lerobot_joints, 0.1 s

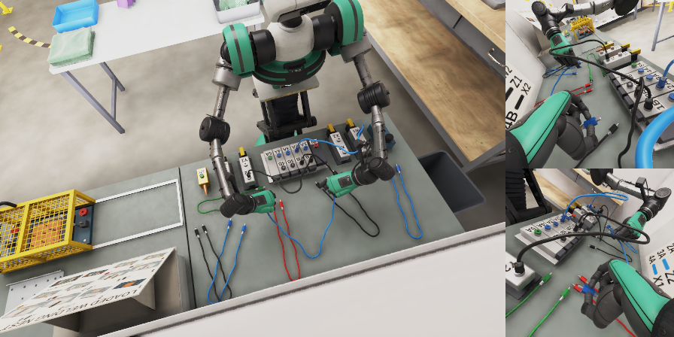R joints 57 33 -29 61 82 -105 -78, 527 -258 104, -12 -1 -99, -9 100 0, 2, tips 18 34 107, 18 58 109, 6 45 63, -10 43 56, -22 42 51. L joints 62 10 -42 58 80 -91 -46, 526 4 110, -29 -3 -96, -9 100 -1, 3, tips 17 -33 107, 19 -57 108, 7 -45 63, -10 -43 56, -22 -41 51. Torso joints 285. Base. Camera 832 -292 992, -46 3 -89, 25 96 -9
{"right_j1.pos": 56.6, "right_j2.pos": 32.7, "right_j3.pos": -28.6, "right_j4.pos": 60.8, "right_j5.pos": 81.7, "right_j6.pos": -105.1, "right_j7.pos": -78.3, "right_grip.pos": 3, "right_thumb_x.pos": 17.8, "right_thumb_y.pos": 33.9, "right_thumb_z.pos": 106.6, "right_index_x.pos": 18.3, "right_index_y.pos": 57.6, "right_index_z.pos": 108.7, "right_middle_x.pos": 6.4, "right_middle_y.pos": 45.0, "right_middle_z.pos": 62.8, "right_ring_x.pos": -9.7, "right_ring_y.pos": 43.1, "right_ring_z.pos": 56.3, "right_little_x.pos": -21.9, "right_little_y.pos": 41.6, "right_little_z.pos": 51.0, "left_j1.pos": 62.4, "left_j2.pos": 10.1, "left_j3.pos": -42.0, "left_j4.pos": 58.0, "left_j5.pos": 79.8, "left_j6.pos": -90.9, "left_j7.pos": -46.4, "left_grip.pos": 3, "left_thumb_x.pos": 16.9, "left_thumb_y.pos": -33.3, "left_thumb_z.pos": 106.8, "left_index_x.pos": 18.6, "left_index_y.pos": -57.0, "left_index_z.pos": 108.1, "left_middle_x.pos": 6.7, "left_middle_y.pos": -44.7, "left_middle_z.pos": 62.9, "left_ring_x.pos": -10.3, "left_ring_y.pos": -43.3, "left_ring_z.pos": 55.8, "left_little_x.pos": -22.1, "left_little_y.pos": -41.4, "left_little_z.pos": 50.7, "t1.pos": 285.1, "forward.pos": 0.0, "left.pos": 0.0, "turn_left.pos": 0.0}

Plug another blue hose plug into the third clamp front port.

{"right_j1.pos": 58.4, "right_j2.pos": 33.6, "right_j3.pos": -28.3, "right_j4.pos": 58.7, "right_j5.pos": 81.7, "right_j6.pos": -106.9, "right_j7.pos": -79.7, "right_grip.pos": 0, "right_thumb_x.pos": 19.2, "right_thumb_y.pos": 41.9, "right_thumb_z.pos": 103.3, "right_index_x.pos": 19.9, "right_index_y.pos": 49.6, "right_index_z.pos": 103.8, "right_middle_x.pos": 6.4, "right_middle_y.pos": 45.1, "right_middle_z.pos": 62.8, "right_ring_x.pos": -10.7, "right_ring_y.pos": 43.1, "right_ring_z.pos": 56.9, "right_little_x.pos": -21.4, "right_little_y.pos": 41.4, "right_little_z.pos": 51.7, "left_j1.pos": 63.1, "left_j2.pos": 9.8, "left_j3.pos": -41.9, "left_j4.pos": 57.5, "left_j5.pos": 80.0, "left_j6.pos": -91.5, "left_j7.pos": -46.6, "left_grip.pos": 0, "left_thumb_x.pos": 17.6, "left_thumb_y.pos": -41.1, "left_thumb_z.pos": 103.1, "left_index_x.pos": 20.3, "left_index_y.pos": -47.6, "left_index_z.pos": 102.2, "left_middle_x.pos": 6.7, "left_middle_y.pos": -44.7, "left_middle_z.pos": 62.8, "left_ring_x.pos": -10.7, "left_ring_y.pos": -42.8, "left_ring_z.pos": 55.6, "left_little_x.pos": -21.8, "left_little_y.pos": -41.4, "left_little_z.pos": 50.6, "t1.pos": 285.0, "forward.pos": 0.2, "left.pos": 0.0, "turn_left.pos": 0.0}
